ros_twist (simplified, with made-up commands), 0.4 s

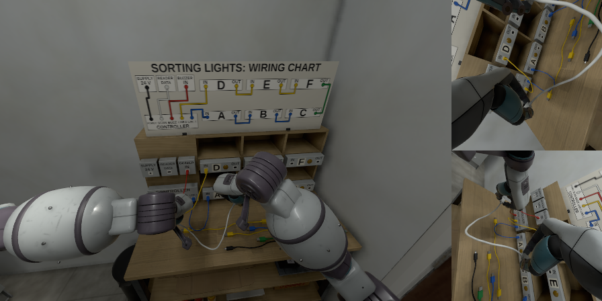R 576 -33 271, 38 -28 -88, 59 81 0, 4, tips 22 40 153, 25 72 155, 9 56 78. L 562 190 182, 18 43 -88, -92 38 0, 2, tips 23 -42 153, 24 -74 155, 9 -56 78. Base. Head 0 29. Camera 157 0 695, 88 0 -48, 0 -100 0

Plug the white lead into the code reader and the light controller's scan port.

right_twist: {linear: {x: -0.018, y: 0.141, z: 0.001}, angular: {x: 0.00, y: 0.00, z: 0.25}}
right_gripper: {position: 0.000}
right_thumb: {thumb_x: 0.000, thumb_y: 0.000, thumb_z: 0.000}
right_index: {index_x: 0.000, index_y: 0.000, index_z: 0.000}
right_middle: {middle_x: 0.000, middle_y: 0.000, middle_z: 0.000}
left_twist: {linear: {x: -0.024, y: 0.151, z: 0.040}, angular: {x: -0.01, y: -0.01, z: 0.04}}
left_gripper: {position: 0.000}
left_thumb: {thumb_x: 0.000, thumb_y: 0.000, thumb_z: 0.000}
left_index: {index_x: 0.000, index_y: 0.000, index_z: 0.000}
left_middle: {middle_x: 0.000, middle_y: 0.000, middle_z: 0.000}
cmd_vel: {linear: {x: 0.000, y: 0.000}, angular: {z: 0.000}}
head: {pan: 0.00, tilt: 0.00}
